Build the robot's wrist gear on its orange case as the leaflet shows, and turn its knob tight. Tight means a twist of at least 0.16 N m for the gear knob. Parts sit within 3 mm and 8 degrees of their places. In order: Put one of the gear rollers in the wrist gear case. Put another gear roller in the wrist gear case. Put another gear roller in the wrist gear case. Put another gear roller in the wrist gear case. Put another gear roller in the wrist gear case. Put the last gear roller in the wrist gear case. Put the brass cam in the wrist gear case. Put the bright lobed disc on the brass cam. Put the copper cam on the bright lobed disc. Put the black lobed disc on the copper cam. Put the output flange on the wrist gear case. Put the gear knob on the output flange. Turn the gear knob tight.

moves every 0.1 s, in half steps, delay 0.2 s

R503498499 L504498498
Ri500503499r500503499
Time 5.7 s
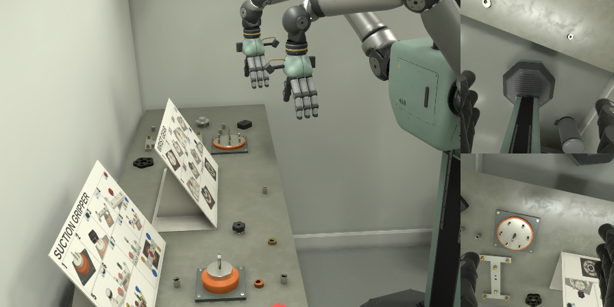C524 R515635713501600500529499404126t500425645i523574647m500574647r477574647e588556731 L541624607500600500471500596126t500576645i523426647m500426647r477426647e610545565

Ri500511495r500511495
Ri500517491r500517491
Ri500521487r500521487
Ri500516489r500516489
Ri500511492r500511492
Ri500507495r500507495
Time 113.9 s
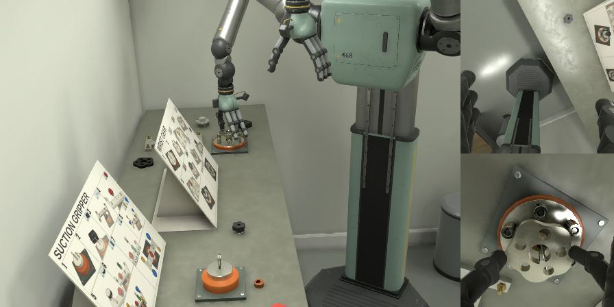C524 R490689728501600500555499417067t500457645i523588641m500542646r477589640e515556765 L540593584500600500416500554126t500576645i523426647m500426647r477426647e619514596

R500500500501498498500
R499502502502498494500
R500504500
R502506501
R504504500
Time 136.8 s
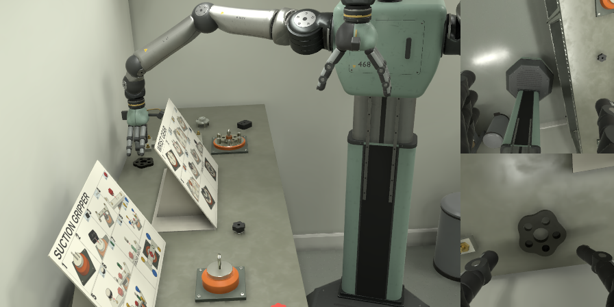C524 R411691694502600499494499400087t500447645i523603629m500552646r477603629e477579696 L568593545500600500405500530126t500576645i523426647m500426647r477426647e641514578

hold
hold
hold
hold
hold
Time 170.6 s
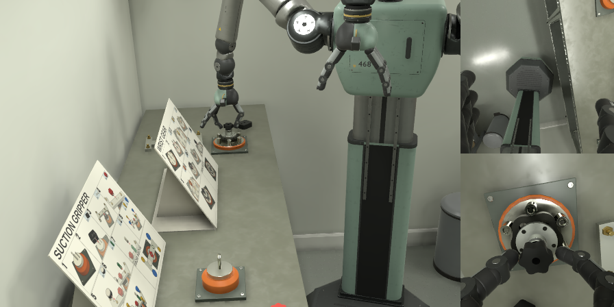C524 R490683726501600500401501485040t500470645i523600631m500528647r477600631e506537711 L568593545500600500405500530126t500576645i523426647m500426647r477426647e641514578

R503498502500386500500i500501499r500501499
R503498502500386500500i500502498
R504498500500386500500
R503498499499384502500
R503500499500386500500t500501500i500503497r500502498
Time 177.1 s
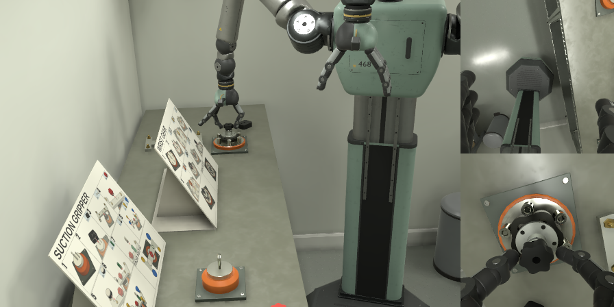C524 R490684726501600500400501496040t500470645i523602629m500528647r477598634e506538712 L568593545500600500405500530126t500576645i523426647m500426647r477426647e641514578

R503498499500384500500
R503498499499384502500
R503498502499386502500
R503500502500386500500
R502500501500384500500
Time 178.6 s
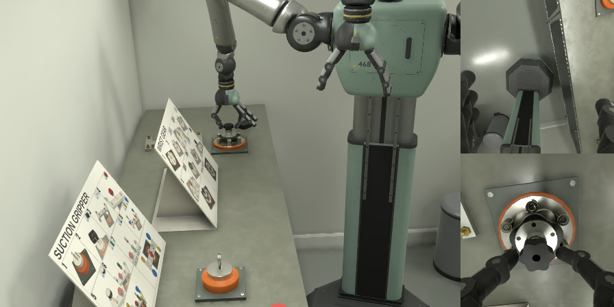C524 R491684726501600500599499517040t500470645i523602629m500528647r477598634e484545690 L568593545500600500405500530126t500576645i523426647m500426647r477426647e641514578

R502498501499386502500
R502498501499386502500t500503500m500496500
R501500503500386500500t500505500m500495500
R501500503500406500500m500495500
R502498501499454502500t500505500m500495500
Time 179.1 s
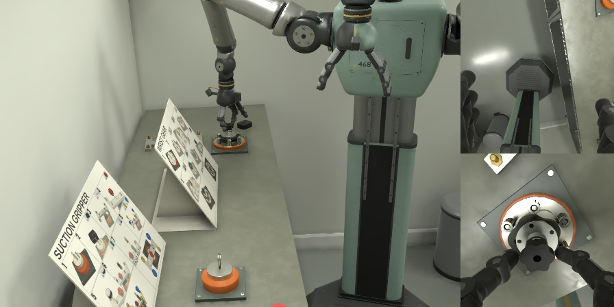C524 R491684727501600500529500596036t500472645i523602629m500526647r477598634e480550685 L568593545500600500405500530126t500576645i523426647m500426647r477426647e641514578

Rt500505500m500495500
R503498502500500500500t500501500m500497499
Rt500508498i500498501m500485495r500503497
Rt500516494i500495504m500475489r500500499
R504500500500522500500t500518493i500494505m500474488r500497502
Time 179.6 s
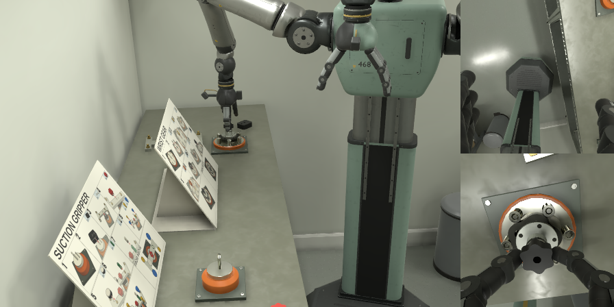C524 R491684727501600500509500600027t500476645i523602630m500521647r477597634e480550684 L568593545500600500405500530126t500576645i523426647m500426647r477426647e641514578

R504500500500568500500i500494505m500475490r500496503e509490513
R506498502500602500500t500516494i500494505m500476490r500497502
R507498500500612500500t500516495i500493505m500477491r500499501
R507498500500616500500t500515495i500493505
R507500500500616500500i500494504r500501499
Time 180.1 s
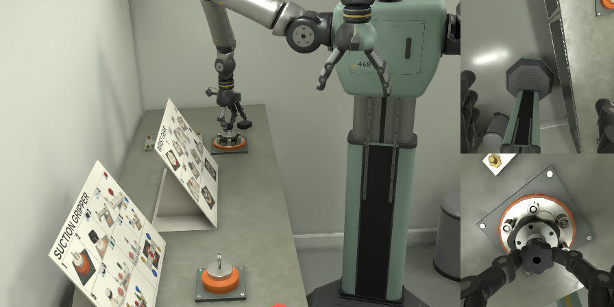C524 R491684727501600500568500573025t500477644i523593637m500520646r477588640e482548687 L568593545500600500405500530126t500576645i523426647m500426647r477426647e641514578

R506500499500614500500i500495503e518484524
R506498499500616500500t500515495m500479492
R504500498500616500500i500497501r500497502
R504500498498614499500i500497501r500495503
R504498498498614499500t500514495i500496502m500480492
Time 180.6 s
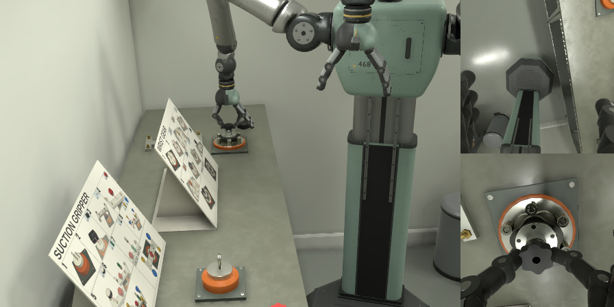C524 R491684727500600500596500473025t500477644i523585642m500520646r477589640e487544692 L568593545500600500405500530126t500576645i523426647m500426647r477426647e641514578

R504500498500616500500i500495502r500498501
R504500498500614500500i500495502r500498501
R501498498500616500500
R501500498500614500500e527490532
R503500499500616500500
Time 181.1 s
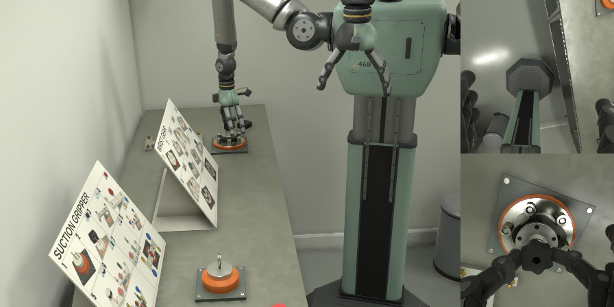C524 R491684726501600500520500402025t500477644i523579645m500519646r477584643e493540699 L568593545500600500405500530126t500576645i523426647m500426647r477426647e641514578

R502500501498616499500
R502500501498614499500
R502498501500614500500
R502500501500614500500t500515495m500479492r500499501
R501500503500614500500
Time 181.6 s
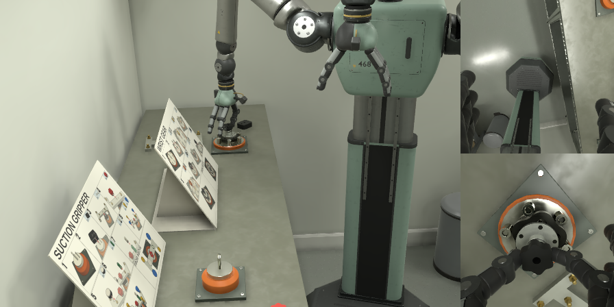C524 R491684726501600500422500437025t500477644i523578645m500520646r477583643e501538707 L568593545500600500405500530126t500576645i523426647m500426647r477426647e641514578

R502498504500614500500
R502500504500616500500t500509497m500488496r500500499
R502500504500616500500t500501500m500499500r500500499
R505500503501592498500t500499500m500501500r500501499
R505500503500546500500t500499500
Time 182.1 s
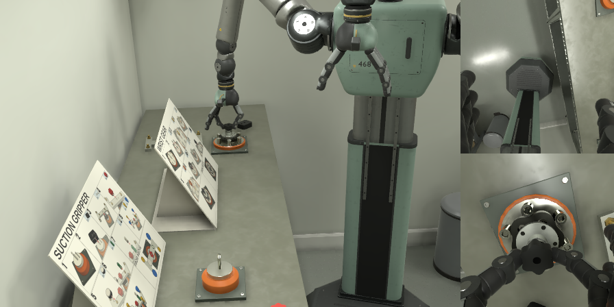C524 R490684726501600499408501540026t500477644i523578645m500521646r477582644e510538716 L568593545500600500405500530126t500576645i523426647m500426647r477426647e641514578

R502500504500512500500t500499500
Rt500498500m500499500
Rt500495500m500503500
Rt500494500i500511494m500506500r500509494
R502498501500486500500i500514492m500506500r500513491
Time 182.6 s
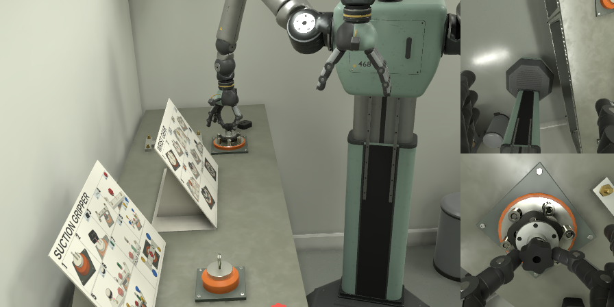C524 R491684727501600500419501558031t500474645i523578645m500523647r477583643e512539718 L568593545500600500405500530126t500576645i523426647m500426647r477426647e641514578

R501496498500442500500t500498500i500518489m500503500r500513491
R499496497499402502500i500514491r500511492
R501498498499388502500i500510492r500508494
R503500499500386500500
R502500501500386500500i500502498r500502498
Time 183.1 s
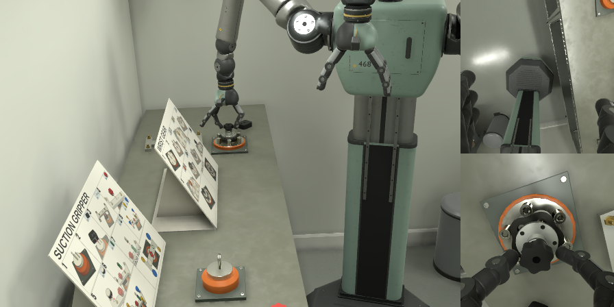C524 R490684726501600500400501500040t500470645i523600631m500528647r477600631e506538713 L568593545500600500405500530126t500576645i523426647m500426647r477426647e641514578

R502498501499386502500i500502498
R504498500499388502500i500502498
R504498500500386500500i500503498r500503497
R503498499500384500500i500503498
R503498499499386502500i500504496
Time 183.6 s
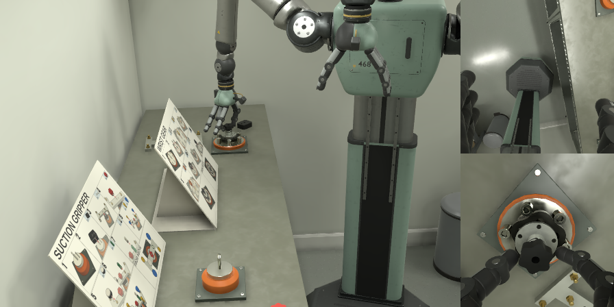C524 R491684726501600500453500412040t500470645i523598633m500528647r477600632e498538704 L568593545500600500405500530126t500576645i523426647m500426647r477426647e641514578

R504500500499384502500i500503497
R503500502500386500500i500504497
R503498502500386500500i500503498
R503498502499386502500i500503497
R503498502499386502500i500501499
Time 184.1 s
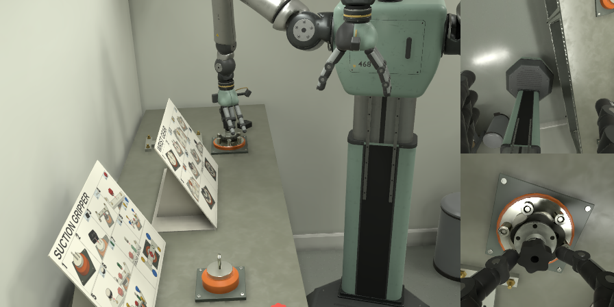C524 R491684726501600500557499418040t500470645i523602630m500528647r477601631e490541696 L568593545500600500405500530126t500576645i523426647m500426647r477426647e641514578

R502498504500386500500i500502498
R503500502500386500500
R502500501499384502500
R501498503499386502500e486514484
R502498504499386502500
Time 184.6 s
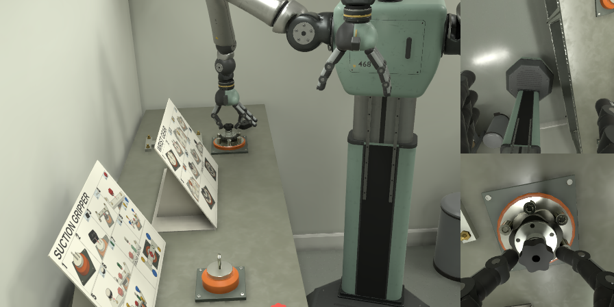C524 R491684726501600500599499513040t500470645i523601631m500528647r477601631e484546690 L568593545500600500405500530126t500576645i523426647m500426647r477426647e641514578

R503498502500386500500
R501498503500386500500t500502500i500502498m500498500r500502498
R501498503499386502500t500504500m500495500
R502500501499400502500t500504500
R502498501500444500500t500504500i500502498m500495500 L503498502
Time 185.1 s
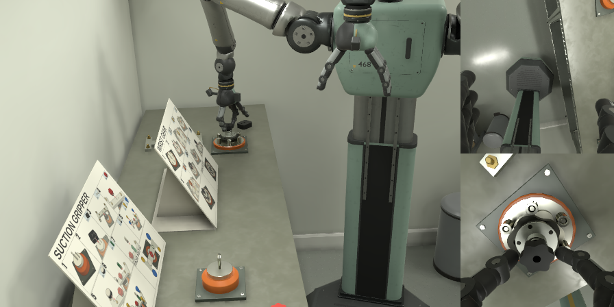C524 R491684727501600500535500594037t500471645i523601631m500526647r477600631e480550685 L568593545500600500405500530126t500576645i523426647m500426647r477426647e641514578

R503498502500482500500t500504500m500495500
Rt500504500
Rt500501500m500498499
R503500499500516500500t500509497i500501499m500485494r500501499e505494508
R504500500500558500500t500517494i500497502m500473488r500498502
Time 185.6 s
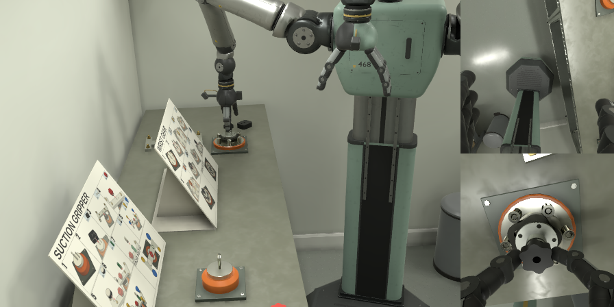C524 R491684727501600500510500600029t500475645i523600631m500522647r477600632e480551684 L568593545500600500405500530126t500576645i523426647m500426647r477426647e641514578

R506500502500596500500t500520492i500494505m500469485r500495504
R506498502500612500500i500494505m500470486r500493505
R506498499500614500500t500520493i500495503r500493505
R506498499500614500500t500519493i500496503m500471487r500493505
R506498499500614500500i500497502r500493504e518484521
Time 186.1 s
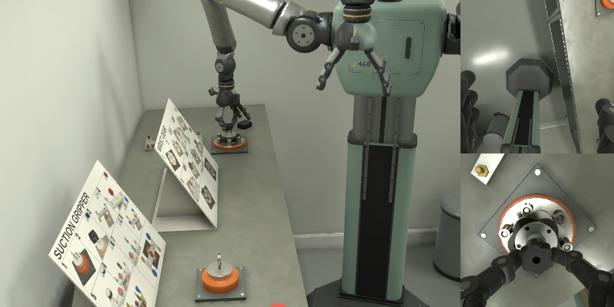C524 R491684727501600500581500559025t500477644i523592638m500519646r477592637e482548688 L568593545500600500405500530126t500576645i523426647m500426647r477426647e641514578

R506498499500616500500i500495503m500472487
R506498499500612500500i500498502m500472488r500496502
R504498498500614500500t500518493i500498501m500473488r500495503
R504498498500616500500i500497501r500494503
R504498498500614500500r500496502
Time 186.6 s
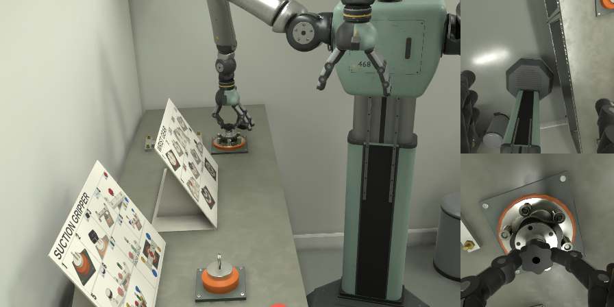C524 R491684727500600500590500456025t500477644i523587641m500519646r477584642e487543693 L568593545500600500405500530126t500576645i523426647m500426647r477426647e641514578

R503498499498616499500i500496502m500474489r500498501e524486530
R503498499498614499500t500518494i500495503r500498501
R503500499500614500500i500495503
R503498499500612500500
R502498501500614500500
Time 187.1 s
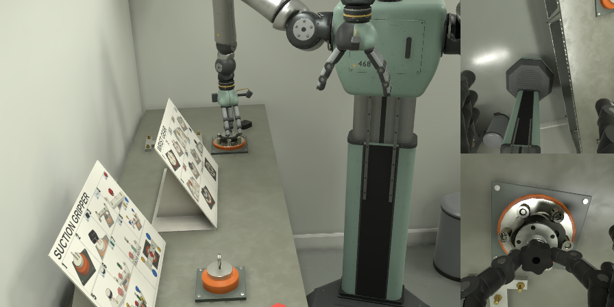C524 R491684726501600500502500400025t500476644i523581644m500519646r477579645e494540700 L568593545500600500405500530126t500576645i523426647m500426647r477426647e641514578

R502500501500614500500
R502500501500614500500t500517494i500501499m500475490r500499500
R502500501500614500500
R503500502500616500500t500516494i500500499m500476490
R503500502500616500500i500498500
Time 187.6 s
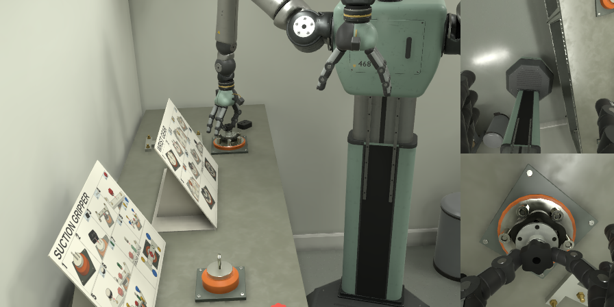C524 R491684726501600500413500451025t500477644i523579645m500520646r477578645e501538708 L568593545500600500405500530126t500576645i523426647m500426647r477426647e641514578

R502500504500616500500t500510497i500499501m500484494
R502500504500616500500t500502499i500501500m500496499
R505500503500602500500t500499500m500500501
R505500503500556500500t500499500m500499500
Rt500499500m500500499
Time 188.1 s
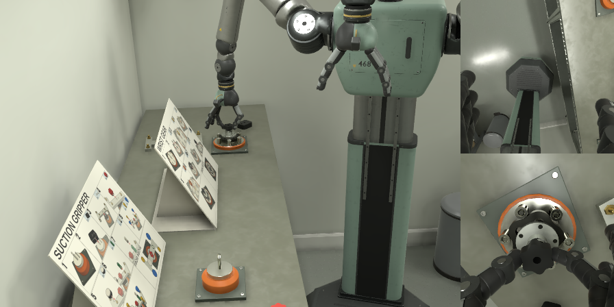C524 R491684726500600500415500552028t500476644i523579645m500522647r477578645e510538716 L568593545500600500405500530126t500576645i523426647m500426647r477426647e641514578

Rt500499500m500500499
R503498502500500500500t500496500m500502499
Rt500494500i500510495m500505500r500510495
R502498501500498500500i500514492m500506500r500516491
R500498500500464500500t500498501i500514492m500504501r500516490
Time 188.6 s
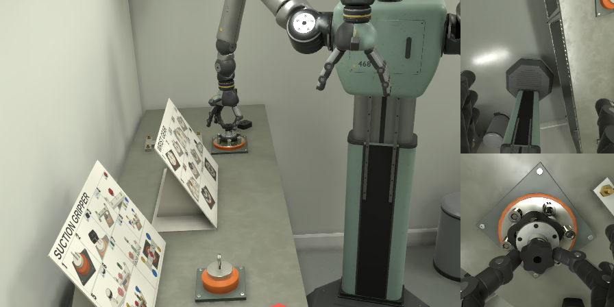C524 R491684727501600500419501558034t500473644i523582644m500525646r477580644e511539717 L568593545500600500405500530126t500576645i523426647m500426647r477426647e641514578

R498498499500418500500i500511492r500513491
R498498499500392500500i500509493m500500501r500510492
R500498500499388502500i500508494m500499500r500507494
R503498499499386502500r500505496
R504498500500386500500
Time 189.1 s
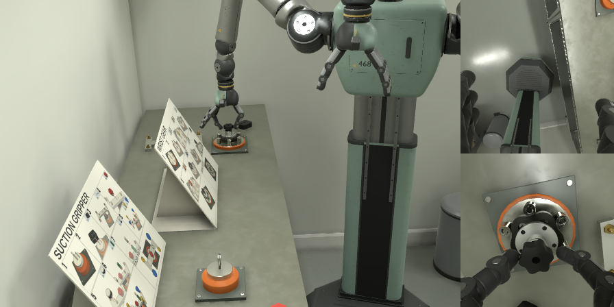C524 R490684726501600500400501499041t500470645i523599633m500529647r477599632e506538713 L568593545500600500405500530126t500576645i523426647m500426647r477426647e641514578

R504500500500386500500i500501498
R503500499500388500500i500502498
R502498501500386500500i500503497
R503498499500384500500i500503498
R504498500499386502500i500504496
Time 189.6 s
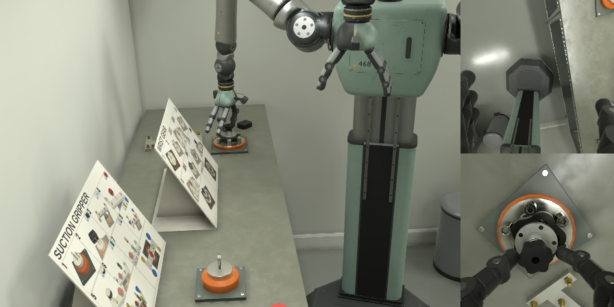C524 R491684726501600500464501407040t500470645i523600632m500528647r477603629e496539703 L568593545500600500405500530126t500576645i523426647m500426647r477426647e641514578

R504498500499384502500i500502498
R503498502500384500500
R503500502500386500500
R503500502500388500500
R503498502500386500500e482514479
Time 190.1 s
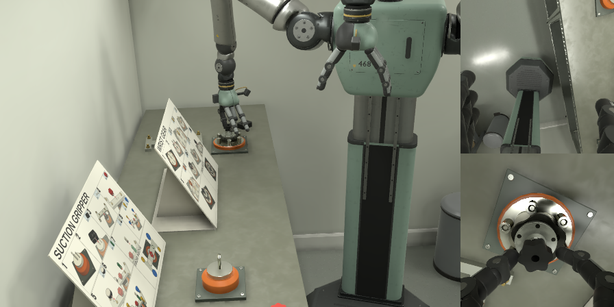C524 R491684726501600500566499425040t500470645i523603629m500528647r477603629e489542695 L568593545500600500405500530126t500576645i523426647m500426647r477426647e641514578

R503498502499386502500
R503498502499386502500
R502498504500386500500
R501498503500384500500
R501500503500386500500
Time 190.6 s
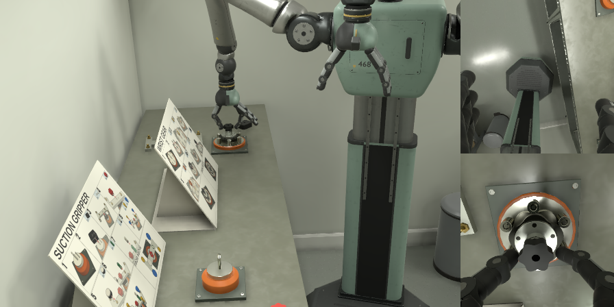C524 R491684726501600500597499524040t500470645i523603629m500528647r477603629e484546689 L568593545500600500405500530126t500576645i523426647m500426647r477426647e641514578

R501500503499386502500t500501500m500499500e489514488
R503498502499386502500t500505500m500495500
R503498502500388500500t500506500
R502498501500420500500t500506500m500494500
R502500501500468500500t500502499
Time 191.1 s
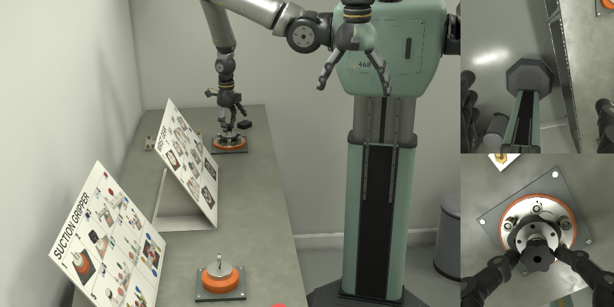C524 R491684727501600500524500597034t500473645i523603629m500525647r477603629e480550684 L568593545500600500405500530126t500576645i523426647m500426647r477426647e641514578

Rt500511497i500497503m500484495r500497503
Rt500519493i500494505m500472488r500494505
R502498501t500521492i500494505m500471486r500494505
R503498502499532502500t500519493i500494505m500473488r500494505
R506498502500576500500t500517494i500494505m500475490r500494505
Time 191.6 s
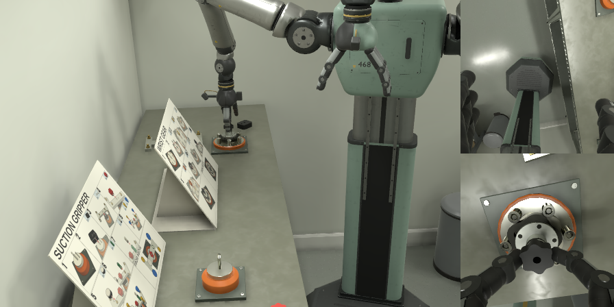C524 R491684727501600500510500600025t500477645i523598633m500520646r477598633e480551684 L568593545500600500405500530126t500576645i523426647m500426647r477426647e641514578

R506498502500602500500t500516495i500494505m500477491r500494505
R506498502500608500500i500494504r500493505e515486521
R506498502500608500500t500515495i500496503m500478492r500496503
R507498500500608500500i500497502m500479492
R506498499500608500500t500514495i500497502m500480492r500499501
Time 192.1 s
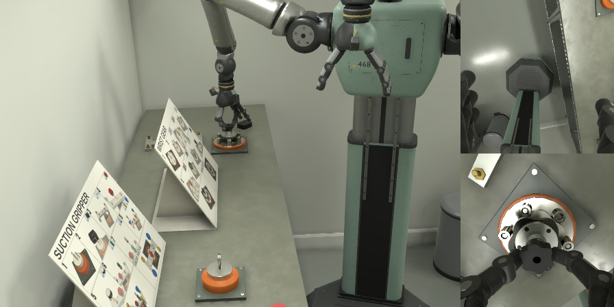C524 R491684727500600500583500555025t500477645i523590639m500520646r477590639e483548688 L568593545500600500405500530126t500576645i523426647m500426647r477426647e641514578

R506498499500608500500i500499501m500481493
R506498499500608500500i500499501m500482493
R506498499498608499500
R506498499498608499500t500514496i500500499e520486525
R504498498500608500500
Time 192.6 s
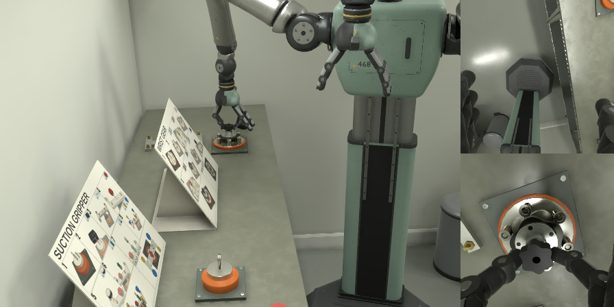C524 R491684727500600500591500458025t500477645i523588641m500520646r477589640e487544693 L568593545500600500405500530126t500576645i523426647m500426647r477426647e641514578

R504498498500608500500i500499500
R503500499500606500500i500494503m500482494
R503500499498608499500
R503498499498608499500t500513496i500494503m500483494
R503498499500608500500i500495502
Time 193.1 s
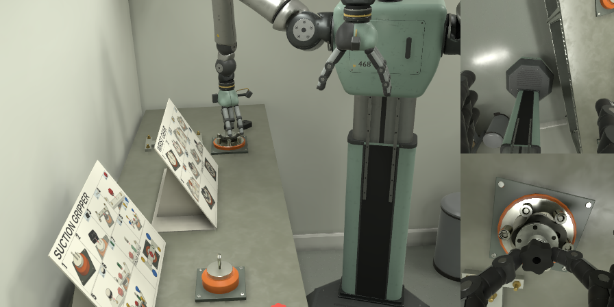C524 R491684726500600500511500401026t500477645i523583643m500520646r477589640e493541699 L568593545500600500405500530126t500576645i523426647m500426647r477426647e641514578

R503500499500606500500t500512496i500496502m500484494
R503500499500586500500
R503500499500556500500t500511496
R503500499500540500500
R502498501500536500500t500512496m500483494
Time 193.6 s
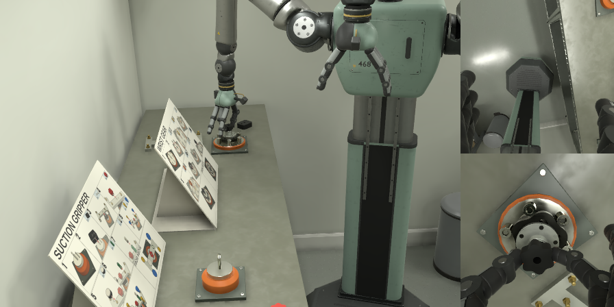C524 R491685726501600500433501426026t500477645i523578645m500521646r477589640e498539705 L568593545500600500405500530126t500576645i523426647m500426647r477426647e641514578

R502498501500534500500
R502500501500534500500t500513496m500482493
R502498501500534500500
R502498501500534500500
R502500501499534502500m500481493
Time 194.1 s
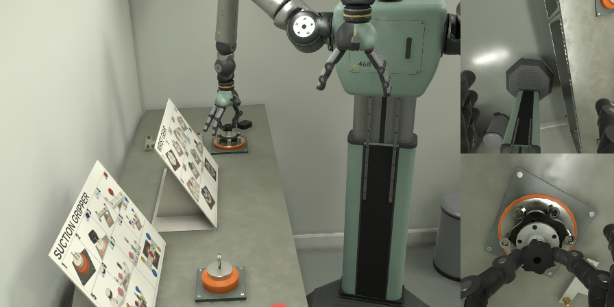C524 R491684726501600500412501452026t500477645i523578645m500521646r477589640e501538707 L568593545500600500405500530126t500576645i523426647m500426647r477426647e641514578

R502500501499534502500
R502498501500530500500
R502498501500500500500
hold
hold
